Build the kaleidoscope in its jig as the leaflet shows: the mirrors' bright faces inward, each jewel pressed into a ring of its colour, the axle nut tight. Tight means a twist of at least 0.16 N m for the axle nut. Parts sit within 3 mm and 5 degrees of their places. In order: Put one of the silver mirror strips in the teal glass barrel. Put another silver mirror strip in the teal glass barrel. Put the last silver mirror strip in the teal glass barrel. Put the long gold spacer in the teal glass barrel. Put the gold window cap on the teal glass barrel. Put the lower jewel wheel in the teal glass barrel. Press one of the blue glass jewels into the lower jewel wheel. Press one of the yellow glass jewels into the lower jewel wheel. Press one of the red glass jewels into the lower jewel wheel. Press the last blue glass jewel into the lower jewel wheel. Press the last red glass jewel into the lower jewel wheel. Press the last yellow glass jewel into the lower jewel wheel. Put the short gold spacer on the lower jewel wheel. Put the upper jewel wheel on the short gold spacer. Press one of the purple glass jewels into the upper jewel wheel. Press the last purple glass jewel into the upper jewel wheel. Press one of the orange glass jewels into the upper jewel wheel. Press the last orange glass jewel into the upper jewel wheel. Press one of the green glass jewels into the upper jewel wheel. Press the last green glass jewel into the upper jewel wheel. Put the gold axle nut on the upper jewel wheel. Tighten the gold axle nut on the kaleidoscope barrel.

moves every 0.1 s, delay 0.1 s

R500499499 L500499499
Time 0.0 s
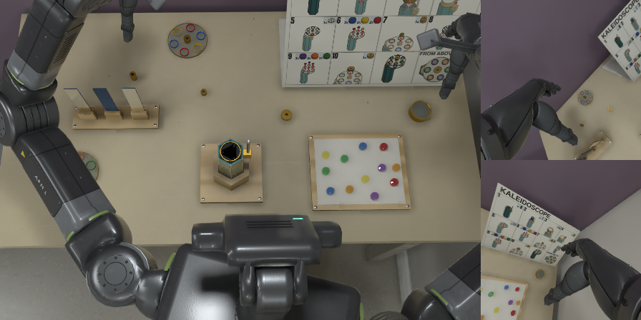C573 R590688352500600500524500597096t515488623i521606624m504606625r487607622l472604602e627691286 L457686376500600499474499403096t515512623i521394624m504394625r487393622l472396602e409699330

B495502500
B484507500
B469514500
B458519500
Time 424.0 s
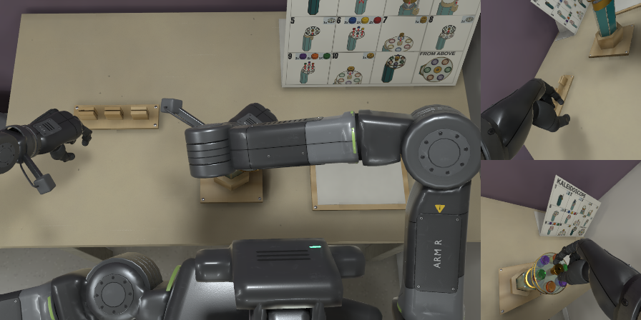C573 R507717328501600500565499576002t503535625i527559626m506544570r490541562l479541556e566650300 L418741330499600499434499425013t515473625i515433625m507456574r490460566l479461560e381702240

Rt512509497i494493497
Rt512510497i494492497
Ri496491497
Rt509512496i497490497
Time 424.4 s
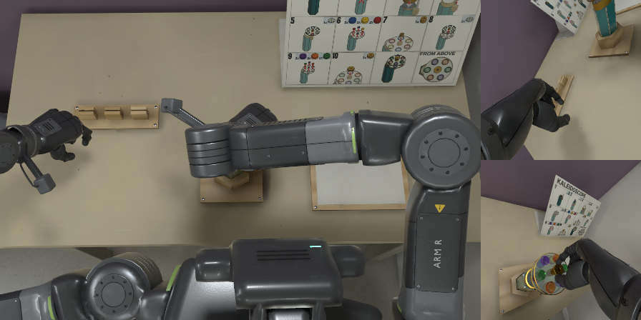C573 R507717328501600500565499576008t510531625i520563626m506544570r490541562l479541556e566650300 L418741330499600499434499425013t515473625i515433625m507456574r490460566l479461560e381702240

Rt504500499i497502500
Rt502497499i498505500
Rt501496500i499506500
Rt497497500i502504500
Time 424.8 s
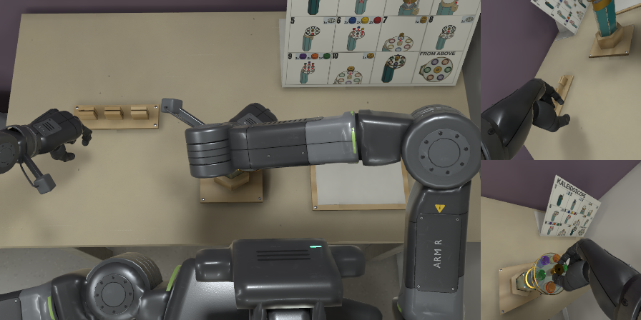C573 R507717328501600500565499576012t515528624i515566626m506544570r490541562l479541556e566650300 L418741330499600499434499425013t515473625i515433625m507456574r490460566l479461560e381702240

Rt491500500i509500500
Rt485505500i514495500
Rt485508500i514492500
Rt492509500i507492500
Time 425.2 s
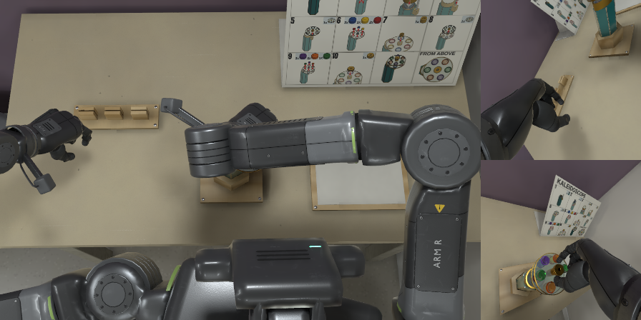C573 R507717328501600500565499576014t507527625i523568626m506544570r490541562l479541556e566650300 L418741330499600499434499425013t515473625i515433625m507456574r490460566l479461560e381702240

Rt502510499i500491498
Rt509512499i494489497
Rt510511499i494489497
Rt510506500i495493498
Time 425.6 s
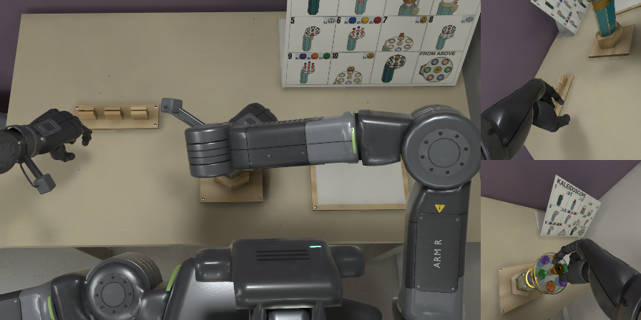C573 R507717328501600500565499576000t501537624i529558625m506544570r490541562l479541556e566650300 L418741330499600499434499425013t515473625i515433625m507456574r490460566l479461560e381702240

Rt510506499
Rt511506498i494494497
Rt512507498i494494497
Rt512508497i493493497
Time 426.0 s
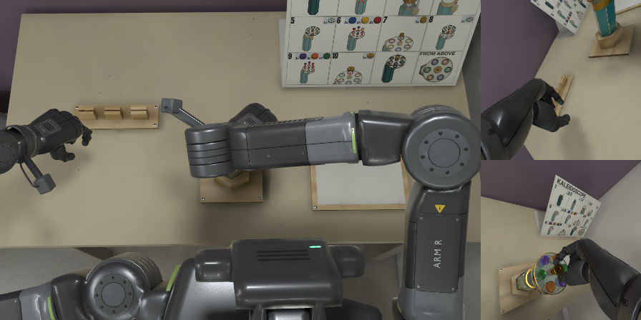C573 R507717328501600500565499576003t504534625i525560626m506544570r490541562l479541556e566650300 L418741330499600499434499425013t515473625i515433625m507456574r490460566l479461560e381702240

Rt512509497i494492497
Rt511511497i495491497
Rt510512496i497491497
hold
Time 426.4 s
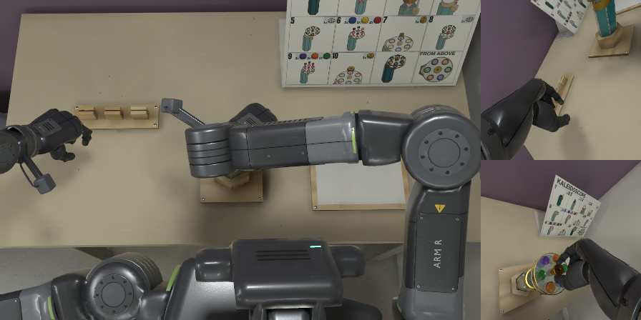C573 R507717328501600500565499576009t512530625i517563626m506544570r490541562l479541556e566650300 L418741330499600499434499425013t515473625i515433625m507456574r490460566l479461560e381702240

Rt503499499i498503500
Rt501496500i498506500
Rt499496500i500505500
Rt493498500i506502500
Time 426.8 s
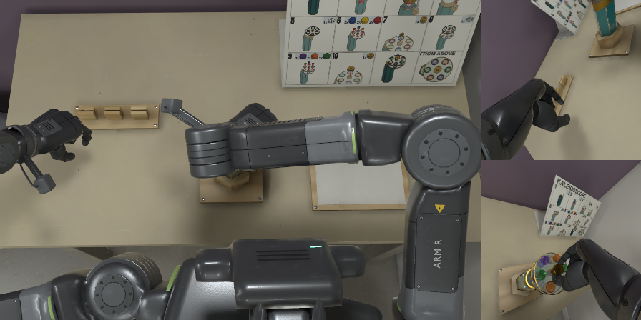C573 R507717328501600500565499576012t516528624i515566626m506544570r490541562l479541556e566650300 L418741330499600499434499425013t515473625i515433625m507456574r490460566l479461560e381702240

Rt486503500i512498500
Rt484507500i515494500
Rt489509500i510492500
Rt498509499i503491499
